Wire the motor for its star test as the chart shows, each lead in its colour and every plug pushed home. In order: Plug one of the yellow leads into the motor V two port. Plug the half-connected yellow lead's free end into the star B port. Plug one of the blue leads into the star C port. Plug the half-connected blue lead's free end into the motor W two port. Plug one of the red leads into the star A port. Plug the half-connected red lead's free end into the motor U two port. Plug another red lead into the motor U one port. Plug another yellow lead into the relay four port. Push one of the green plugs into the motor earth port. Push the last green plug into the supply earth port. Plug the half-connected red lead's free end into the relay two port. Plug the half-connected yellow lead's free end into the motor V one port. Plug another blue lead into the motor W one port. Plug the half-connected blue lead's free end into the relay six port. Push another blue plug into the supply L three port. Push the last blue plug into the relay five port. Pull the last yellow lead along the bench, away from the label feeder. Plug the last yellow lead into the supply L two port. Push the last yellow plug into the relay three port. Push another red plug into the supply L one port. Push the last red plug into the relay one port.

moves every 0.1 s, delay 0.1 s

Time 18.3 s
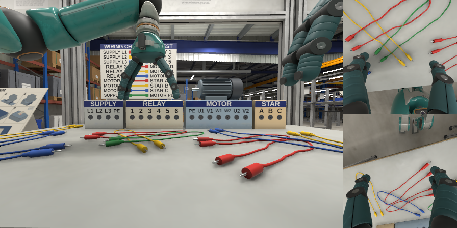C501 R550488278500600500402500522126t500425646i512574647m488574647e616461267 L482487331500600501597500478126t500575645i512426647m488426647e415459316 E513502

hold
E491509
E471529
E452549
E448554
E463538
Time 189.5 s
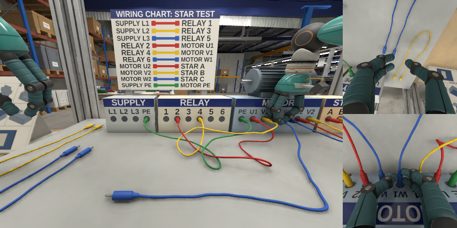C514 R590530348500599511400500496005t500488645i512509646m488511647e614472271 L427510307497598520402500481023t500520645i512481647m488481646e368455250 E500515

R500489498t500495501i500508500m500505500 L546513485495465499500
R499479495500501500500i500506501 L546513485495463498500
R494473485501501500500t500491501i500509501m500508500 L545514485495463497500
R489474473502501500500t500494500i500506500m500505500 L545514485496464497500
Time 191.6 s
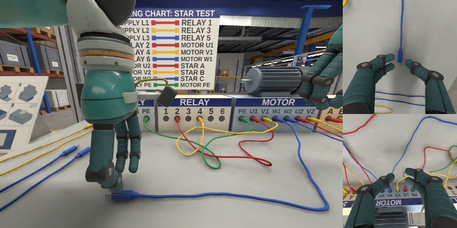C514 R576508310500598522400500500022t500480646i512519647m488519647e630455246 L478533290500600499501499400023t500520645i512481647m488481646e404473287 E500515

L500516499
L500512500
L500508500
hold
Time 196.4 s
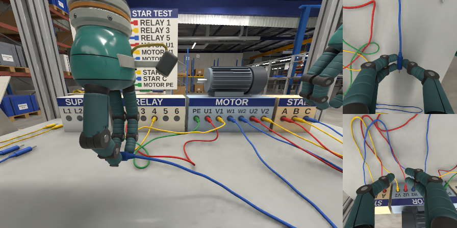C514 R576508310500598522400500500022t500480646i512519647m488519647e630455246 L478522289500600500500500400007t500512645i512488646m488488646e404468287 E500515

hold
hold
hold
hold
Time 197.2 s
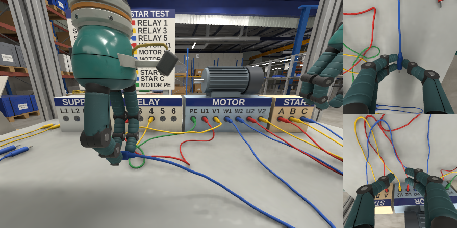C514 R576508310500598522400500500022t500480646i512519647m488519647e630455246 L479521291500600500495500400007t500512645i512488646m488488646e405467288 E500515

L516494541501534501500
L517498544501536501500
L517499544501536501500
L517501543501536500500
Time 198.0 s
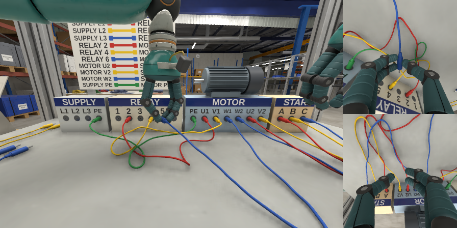C514 R576508310500598522400500500022t500480646i512519647m488519647e630455246 L492519327498600502413499450007t500512645i512488646m488488646e426468294 E500515

L516516541502534500500
L511519530502525500500
L506517517502515500500
L502511507
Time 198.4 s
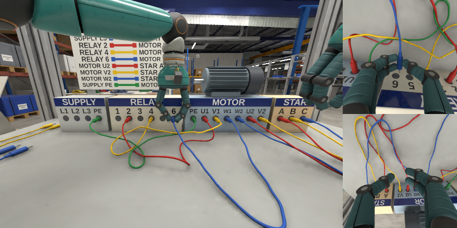C514 R576508310500598522400500500022t500480646i512519647m488519647e630455246 L498525343499600504400499495007t500512645i512488646m488488646e441470295 E500515

hold
hold
hold
L501500501t500488495i500510496m500509496
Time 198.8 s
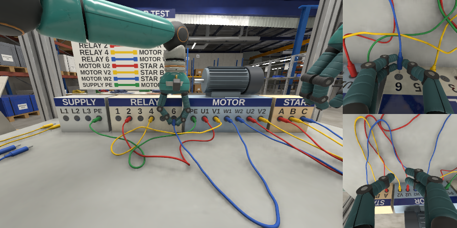C514 R576508310500598522400500500022t500480646i512519647m488519647e630455246 L499528345499600505400499500007t500512645i512488646m488488646e442472295 E500515

L501500504500501499500t500487495i500511496m500510496
L501499506
L500499506500501500500t500487494
L501500504
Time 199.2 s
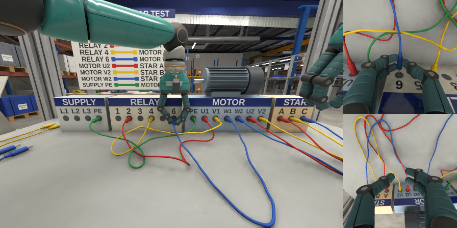C514 R576508310500598522400500500022t500480646i512519647m488519647e630455246 L499527347500600505400500501007t500512645i512488646m488488646e443472295 E500515

L500500504
L500500505
L500500505
L501500505
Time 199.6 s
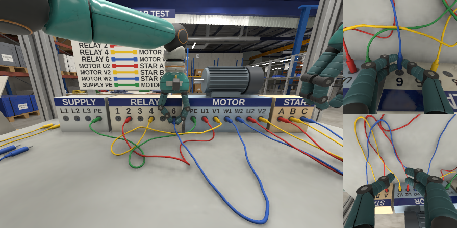C514 R576508310500598522400500500022t500480646i512519647m488519647e630455246 L499527349500600505400500502007t500512645i512488646m488488646e445471295 E500515

L501500506
L500500505
hold
hold
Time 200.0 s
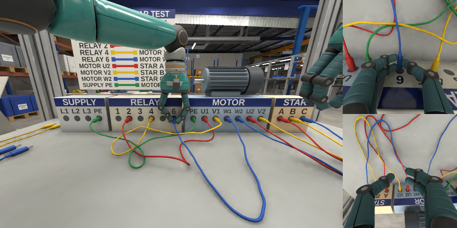C514 R576508310500598522400500500022t500480646i512519647m488519647e630455247 L499527350500600505400500502007t500512645i512488646m488489646e447471295 E500515

L501500501t500492497i500507497m500506498
L501500500501500499500t500499500i500501500m500501500
L501502497505502499500t500501500i500499500m500499500e484497501
L499504494509503499500t500502500i500497500m500497500
Lt500501499
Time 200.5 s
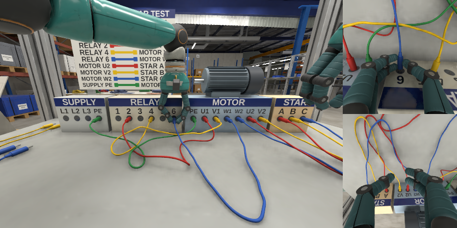C514 R576508310500598522400500500022t500480646i512519647m488519647e630455246 L499527350501600508400500503009t500514646i512487647m488488646e444471295 E500515

L500502497502500500500
hold
L500500500
hold
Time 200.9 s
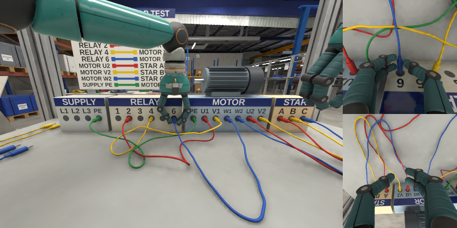C514 R576508310500598522400500500022t500480646i512519647m488519647e630455246 L499528348501599514400500504013t500515645i512485646m488486646e440471295 E500515

hold
hold
L499500500
hold
Lt500501500
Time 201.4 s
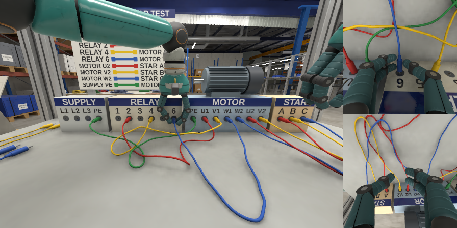C514 R576508310500598522400500500022t500480646i512519647m488519647e630455246 L499528349501599514400500504013t500515645i512485646m488486646e440471295 E500515

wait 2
Lt500497500i500505500m500504500
L500500500500499500500
hold
Lt500501500i500505500m500499500
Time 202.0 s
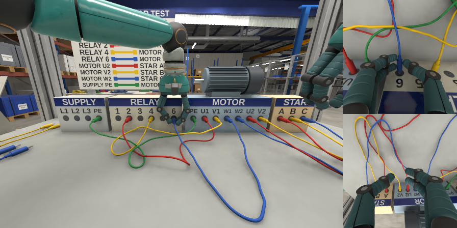C514 R576508310500598522400500500022t500480646i512519647m488519647e630455246 L499528348501599514400500503010t500514645i512487647m488487646e440471295 E500515

L500500500499500500500t500496498i500504498m500504498
L500499500497501500500t500486493i500511495m500511495
L499499501497501500500t500478489i500515492m500517493
L500499503
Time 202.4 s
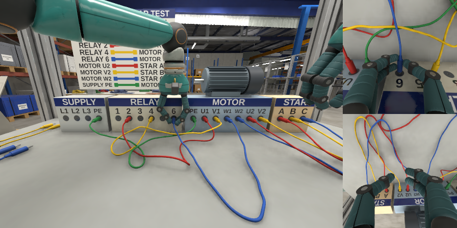C514 R576508310500598522400500500022t500480646i512519647m488519647e630455246 L499528348501599512400500504008t500514644i512490646m488488646e440471295 E500515

L500500504i500515493m500516493
L500500505t500479489i500516492m500517492
L499500506t500477488i500518491m500518491
L499500507
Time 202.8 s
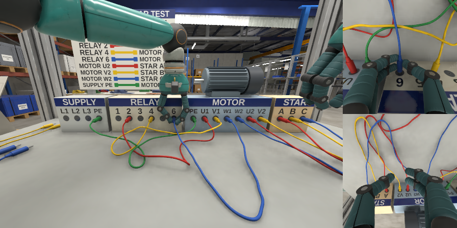C514 R576508310500598522400500500022t500480646i512519647m488519647e630455247 L499528349501599510400501504006t500512644i512490646m488489646e442471295 E500515

L499500508t500478488
L499500509
L500500508
L500500506501500500500
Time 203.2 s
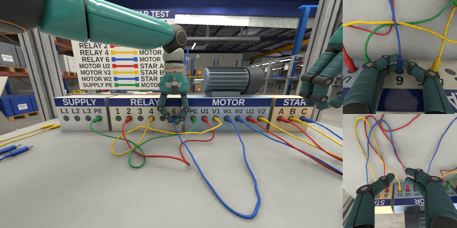C514 R576508310500598522400500500022t500480646i512519647m488519647e630455247 L499528351501600510400501504006t500512644i512490646m488489646e443471295 E500515

hold
hold
L499500502
L499500499t500483492i500514494m500514495
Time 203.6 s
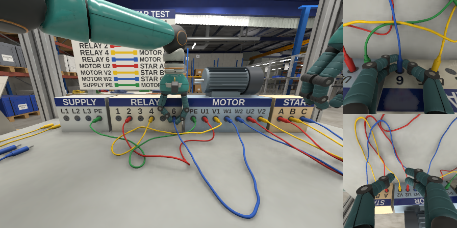C514 R576508310500598522400500500022t500480646i512519647m488519647e630455247 L499528351501600510400500505006t500512644i512490646m488489645e444471295 E500515

L499500498t500494497i500505498m500505498
Lt500501500i500499500m500499500
L500500499t500502500i500498500m500498500
Lt500503500i500497500m500497500
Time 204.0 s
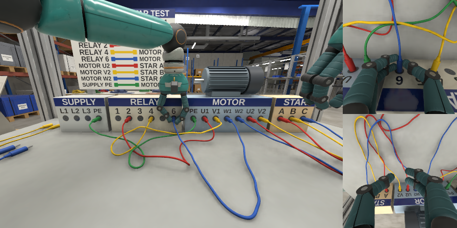C514 R576508310500598522400500500022t500480646i512519647m488519647e630455246 L499528350501599511400501504009t500513644i512489646m488487646e442471295 E500515

hold
Lt500502500
Li500496500
L500498500t500502501m500499500
L500490499t500502501m500498500
L497480498t500503501i500497500m500497500
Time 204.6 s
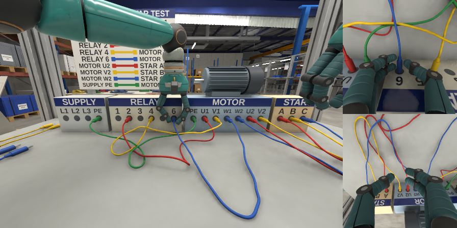C514 R576508310500598522400500500022t500480646i512519647m488519647e630455246 L499528350501599511400500504015t500516644i512484646m488484646e442471295 E500515

L480480494499501500500
L462485490t500502500
L450493488498502500500e449495495
L449497487t500501500e449496492
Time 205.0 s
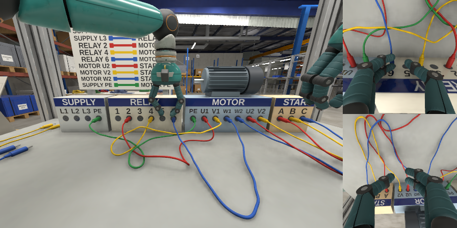C514 R576508310500598522400500500022t500480646i512519647m488519647e630455246 L490520347501599510400500505020t500519645i512482646m488482646e432467295 E500515

L449499487498502501500
L450502487498502501500
L449500488498502500500
L449502488498502500500
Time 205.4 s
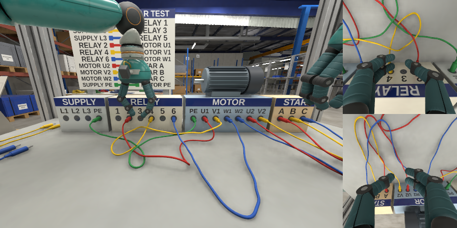C514 R576508310500598522400500500022t500480646i512519647m488519647e630455246 L469520341501600508400500508021t500520645i512482646m488481646e411467290 E500515

L448503487498502500500
L449503487498502500500e462496477
L449503488498501501500
L449504488498501501500
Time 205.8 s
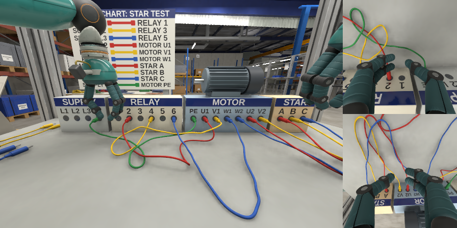C514 R576508310500598522400500500022t500480646i512519647m488519647e630455246 L447521336501600506401500511021t500520645i512482646m488481646e393466281 E500515

L450504487498502500500
L450505487498502500500
L449505488498502500500
L449506488
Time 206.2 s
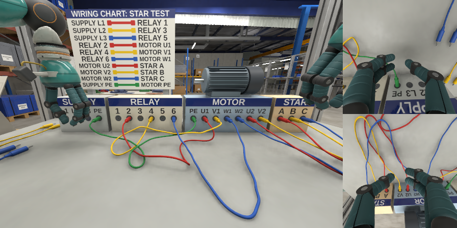C514 R576508310500598522400500500022t500480646i512519647m488519647e630455246 L425523330501600504401500514021t500520645i512482646m488481646e379465269 E500515

L450507488499502501500e480493473
L451508487499502501500e483492474
L462509490
L475509494499501500500
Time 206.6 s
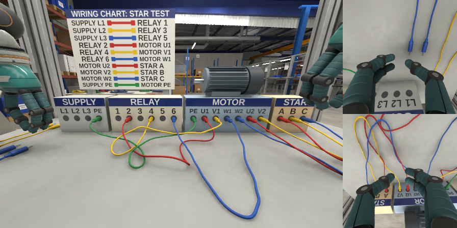C514 R576508310500598522400500500022t500480646i512519647m488519647e630455246 L403526324500600502401500517021t500520645i512482646m488481646e370463257 E500515

L488506497
L496501499
L500500500
hold
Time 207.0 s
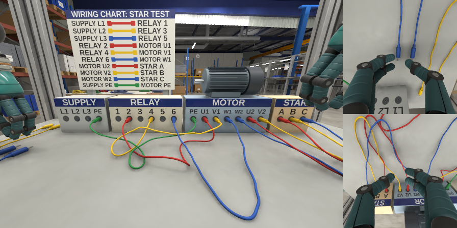C514 R576508310500598522400500500022t500480646i512519647m488519647e630455246 L396528323500600501402500517021t500520645i512482646m488481646e368463254 E500515

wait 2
L501504499
L501509497
L501512496499501500500
L500512496
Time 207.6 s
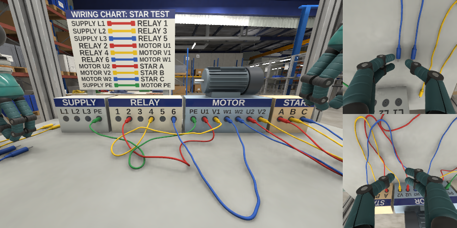C514 R576508310500598522400500500022t500480646i512519647m488519647e630455246 L397530322500600501402500517021t500520645i512482646m488481646e368464254 E500515

L500512497
L500513497
L501513498500501500500
L500512498
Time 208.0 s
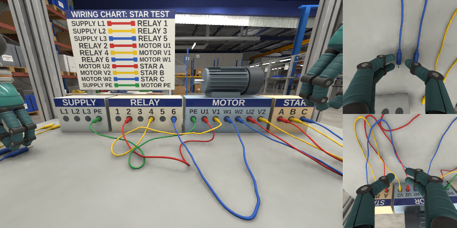C514 R576508310500598522400500500022t500480646i512519647m488519647e630455246 L397536321500600500402500518021t500520645i512482646m488481646e368466253 E500515

L500510499
L500507499
hold
hold
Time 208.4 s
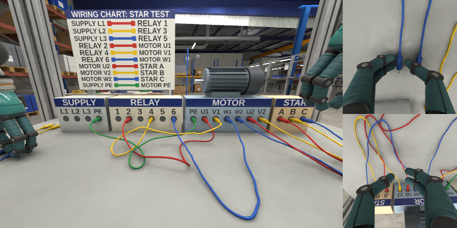C514 R576508310500598522400500500022t500480646i512519647m488519647e630455246 L397540320500600500402500519021t500520645i512482646m488481646e368467253 E500515

Lt500496500i500504500m500504500
hold
hold
Lt500496500i500504500m500504500
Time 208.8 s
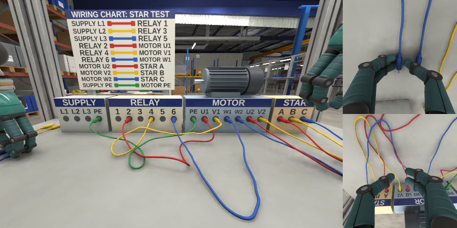C514 R576508310500598522400500500022t500480646i512519647m488519647e630455246 L397540320500600500402500519016t500517645i512484646m488484646e368467253 E500515

Lt500496500i500504500m500504500
Li500504500m500504500
Lt500496500i500504500m500504500
Lt500499500i500501500m500501500
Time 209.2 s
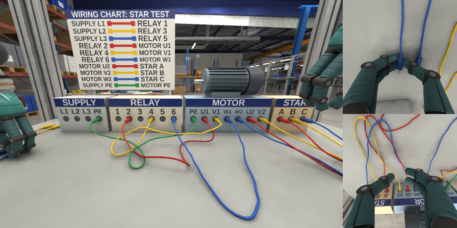C514 R576508310500598522400500500022t500480646i512519647m488519647e630455246 L397540320500600500402500519010t500515645i512488647m488487646e368467253 E500515

L500502500t500495498i500503499m500503499
Lt500491496i500506497m500506497
Lt500490496i500507497m500507497
L500500500t500490496i500508497m500508497
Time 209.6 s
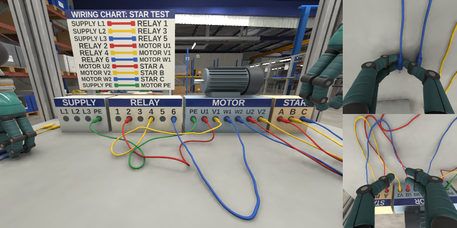C514 R576508310500598522400500500022t500480646i512519647m488519647e630455246 L397540320500600500402500519008t500513645i512489646m488489646e368467253 E500515

L500494500
L500486500
L500475501
L501469502
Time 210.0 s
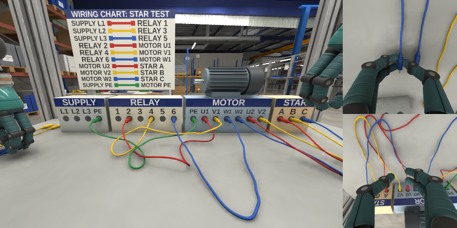C514 R576508310500598522400500500022t500480646i512519647m488519647e630455246 L397536320500600500402500519008t500513645i512489646m488489646e368466253 E500515

L506468506500499500500
L512472513500497500500
L522478523501495500500e515497524
L529485531501494500500e521500531
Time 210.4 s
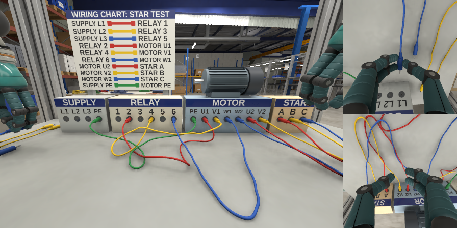C514 R576508310500598522400500500022t500480646i512519647m488519647e630455246 L400523324500600501401500516008t500513645i512489646m488489646e369463255 E500515

L534493535502493500500
L534500535502493500500
L533510533502493500500
L528518529502493500500
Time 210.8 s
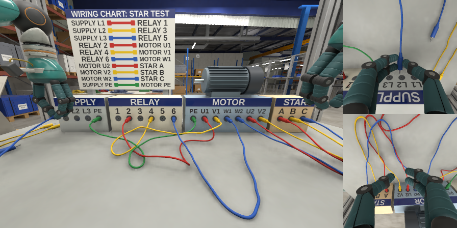C514 R576508310500598522400500500022t500480646i512519647m488519647e630455246 L414520339500600503400500506007t500513645i512489646m488489646e380464269 E500515

L518520519
L509517509
L502510502501499500500
L500503500
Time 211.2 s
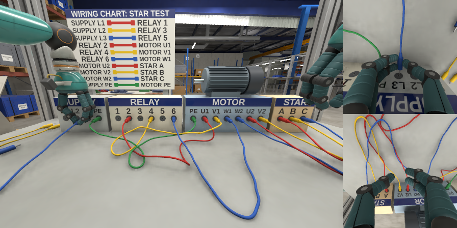C514 R576508310500598522400500500022t500480646i512519647m488519647e630455246 L421528346500600504400500501007t500513645i512489646m488489646e388469277 E500515

hold
hold
Lt500488495i500509496m500509496
L501499501500501500500t500487494i500510496m500510496
L502498502i500511496
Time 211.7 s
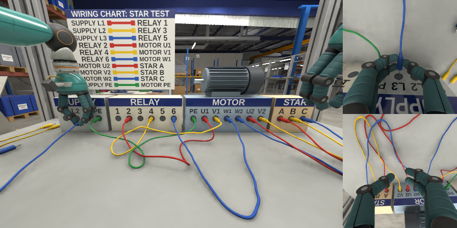C514 R576508310500598522400500500022t500480646i512519647m488519647e630455246 L421528346500600505400500501007t500513645i512489646m488489646e388470277 E500515

L502499503t500487494
L501500503
L500500503
L500500503
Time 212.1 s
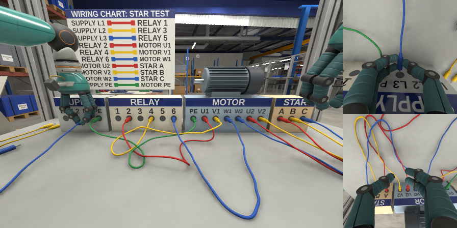C514 R576508310500598522400500500022t500480646i512519647m488519647e630455246 L422528347500600505400500501007t500513645i512489646m488489646e389470278 E500515

L500500504
L500500505
L500500506
L501500506
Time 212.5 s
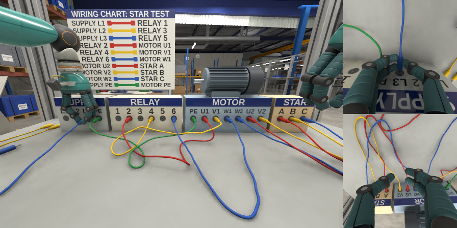C514 R576508310500598522400500500022t500480646i512519647m488519647e630455246 L422528349500600504400500501007t500513645i512489646m488489646e390470279 E500515

L501500505
hold
hold
L500501501t500491496i500508496m500507497
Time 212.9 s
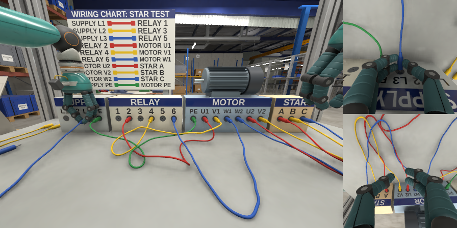C514 R576508310500598522400500500022t500480646i512519647m488519647e630455247 L422528350500600504400500501007t500513645i512489646m488489646e391470280 E500515

L500501500501501500500t500497499i500502499m500502499
L500502497505502500500t500501500i500499500m500499500
L499504495509503500500t500502500i500498500m500498500
L499504495507502500500i500498500m500498500
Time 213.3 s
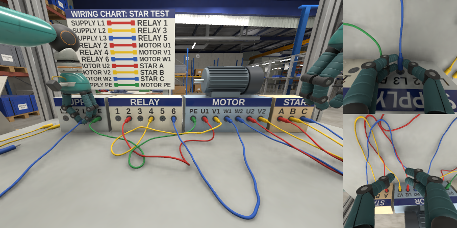C514 R576508310500598522400500500022t500480646i512519647m488519647e630455246 L422528349500600510400500503009t500514645i512488646m488488646e389470278 E500515

hold
hold
hold
L499499500500500499500t500496500i500505500m500504500
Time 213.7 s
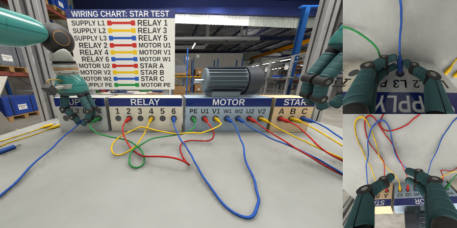C514 R576508310500598522400500500022t500480646i512519647m488519647e630455246 L422529348500599514400499504012t500515645i512486646m488487646e386470275 E500515

L499499500501500499500
Lm500501500
Lt500497499i500503499m500503499
L499500501499500500500t500487494i500510495m500511495
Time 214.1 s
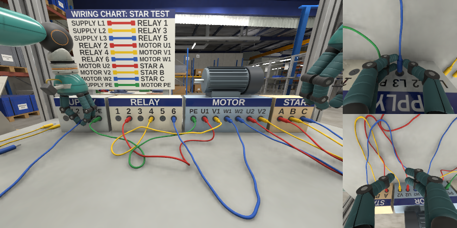C514 R576508310500598522400500500022t500480646i512519647m488519647e630455246 L421528348501599515400500504009t500514646i512489647m488487647e385470275 E500515

L499499501496500500500t500478488i500517491m500518491
L500498502496500500500t500476486i500519490m500520490
L501498503i500518491m500520491
L500499505
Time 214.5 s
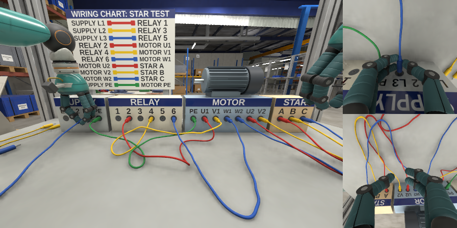C514 R576508310500598522400500500022t500480646i512519647m488519647e630455246 L421528349501599510400500504006t500512644i512490646m488488646e387470276 E500515

L500500506
L500500506t500477488
L500499507
L500499508
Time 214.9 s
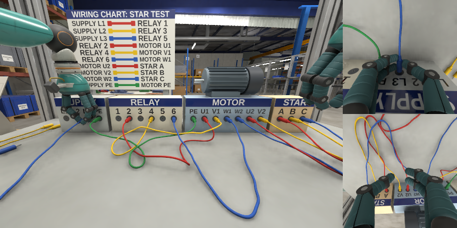C514 R576508310500598522400500500022t500480646i512519647m488519647e630455247 L421528350501600510400500504006t500512644i512490646m488488646e388470278 E500515

L500500509
L500500508
hold
hold
